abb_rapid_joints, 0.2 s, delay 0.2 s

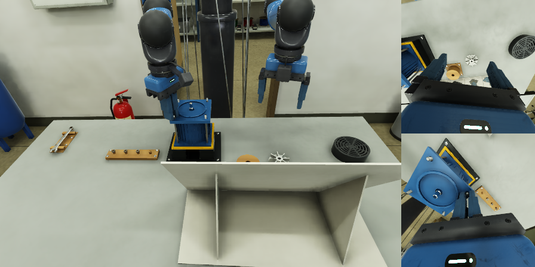R joints -11 13 89 0 -102 135, 505 -134 163, 0 0 -100, 83 -56 0, 9. L joints -7 5 101 0 -105 -13, 459 171 169, 0 0 -100, 34 94 0, 94. Torso joints 840. Camera 1042 -4 525, -78 -7 -63, -5 100 -6
T_ROB_R: MoveAbsJ [-10.9,12.5,89.2,0.1,-101.9,135.3], vmax, fine, tool0;
T_ROB_R: g_MoveTo 9.1;
T_ROB_L: MoveAbsJ [-6.7,4.6,100.5,0.1,-105.1,-13.0], vmax, fine, tool0;
T_ROB_L: g_MoveTo 94.0;
Set_torso [840.1];

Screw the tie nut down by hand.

T_ROB_R: MoveAbsJ [-11.4,12.4,89.4,-0.1,-101.7,153.2], vmax, fine, tool0;
T_ROB_R: g_MoveTo 7.1;
T_ROB_L: MoveAbsJ [-6.6,4.6,100.4,0.1,-105.1,-13.1], vmax, fine, tool0;
